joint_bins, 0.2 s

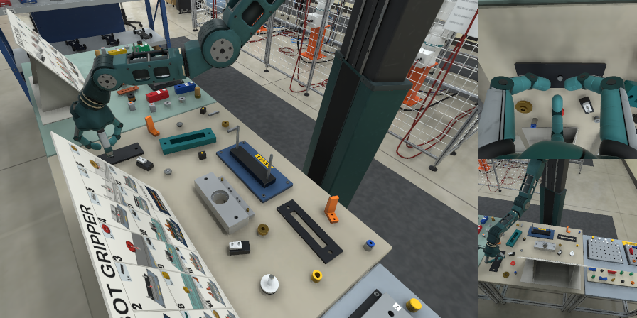R joints -5 36 50 -8 -47 -168, 635 38 41, 0 0 -100, -100 6 0, 26, tips 0 -21 137, 18 11 136, -18 10 136. Torso joints 747. Base. Camera 359 659 551, -13 -72 -68, -99 14 4

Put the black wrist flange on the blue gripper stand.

128 127 128 128 130 128 45 128 128 128 128 128 128 128 128 128 125 128 128 128
